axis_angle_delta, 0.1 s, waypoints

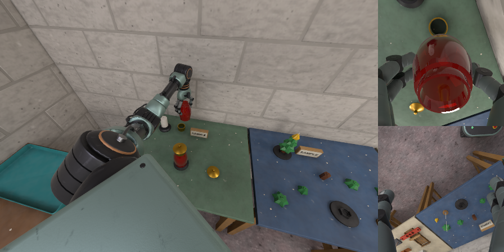R 342 -462 498, 0 0 -100, 0 100 0, 126, tips 0 -75 146, 12 74 147, -12 74 147. L 528 557 201, 1 0 -100, 100 2 1, 69, tips 0 45 146, 12 -41 147, -12 -40 146. Base. Head 47 47. Camera 108 59 740, 46 51 -73, 74 -68 0

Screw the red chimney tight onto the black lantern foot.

right position: 0.0 -0.1 0.0; rotation: -0.52 -0.85 -0.03 0.1; index: 0.0 0.0 0.0; middle: 0.0 0.0 0.0
left position: -3.0 4.6 0.1; rotation: -0.02 0.04 1.00 3.0; gripper: 5.4; thumb: 0.0 -2.8 -0.5; index: 0.0 2.2 -0.3; middle: 0.0 2.1 -0.3
base: 0.0 0.0 0.0
head: -1.0 0.0
